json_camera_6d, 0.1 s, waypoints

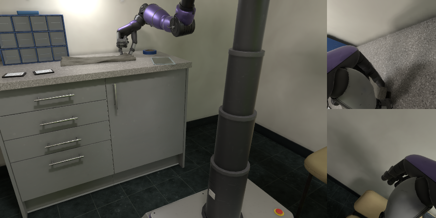R 844 -572 1109, 0 92 39, 89 -18 43, 168, tips 26 -18 216, 37 182 218, 7 183 219, -22 184 213, -49 181 180. L -283 -427 1765, -8 100 6, 97 9 -24, 19, tips 26 -52 218, 26 -119 220, 11 -76 130, -17 -70 116, -38 -68 105. Camera 1231, 0 -92 -39
{"right": {"position": [0.844, -0.572, 1.109], "rotation": [-0.461, -0.346, 0.817, 0.888, -0.178, 0.425], "gripper": 0.168, "thumb": [0.026, -0.018, 0.216], "index": [0.037, 0.182, 0.218], "middle": [0.007, 0.183, 0.219], "ring": [-0.022, 0.184, 0.213], "little": [-0.049, 0.181, 0.180]}, "left": {"position": [-0.283, -0.427, 1.765], "rotation": [0.246, -0.040, 0.968, 0.966, 0.088, -0.242], "gripper": 0.019, "thumb": [0.026, -0.052, 0.218], "index": [0.026, -0.119, 0.220], "middle": [0.011, -0.076, 0.130], "ring": [-0.017, -0.070, 0.116], "little": [-0.038, -0.068, 0.105]}}

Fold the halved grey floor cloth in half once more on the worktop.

{"right": {"position": [0.844, -0.572, 1.109], "rotation": [-0.461, -0.346, 0.817, 0.888, -0.178, 0.425], "gripper": 0.168, "thumb": [0.026, -0.018, 0.216], "index": [0.037, 0.182, 0.218], "middle": [0.007, 0.183, 0.219], "ring": [-0.022, 0.184, 0.213], "little": [-0.049, 0.181, 0.180]}, "left": {"position": [-0.281, -0.422, 1.765], "rotation": [0.254, -0.037, 0.966, 0.965, 0.075, -0.251], "gripper": 0.011, "thumb": [0.026, -0.056, 0.218], "index": [0.027, -0.109, 0.219], "middle": [0.011, -0.076, 0.130], "ring": [-0.017, -0.070, 0.115], "little": [-0.037, -0.068, 0.104]}}
